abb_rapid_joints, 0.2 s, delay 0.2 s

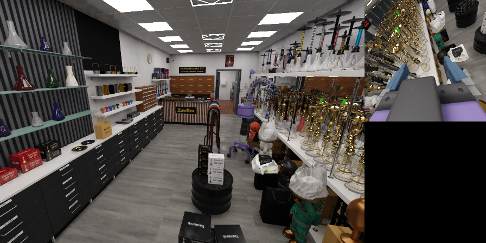R joints 37 6 -5 19 -26 8 63, 587 -426 773, 58 -69 -43, -81 -45 -36, 94. Torso joints 356. Base. Camera 1188 -3468 1003, -63 73 -27, 76 66 -1
MoveAbsJ [36.7,6.3,-4.8,19.1,-26.2,8.3,63.2], vmax, fine, tool0;
g_MoveTo 94.0;
Set_torso [355.7];
Set_base [0.0,0.0,0.0];

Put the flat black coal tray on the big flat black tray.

MoveAbsJ [37.9,8.1,-6.6,20.5,-20.5,-0.8,74.3], vmax, fine, tool0;
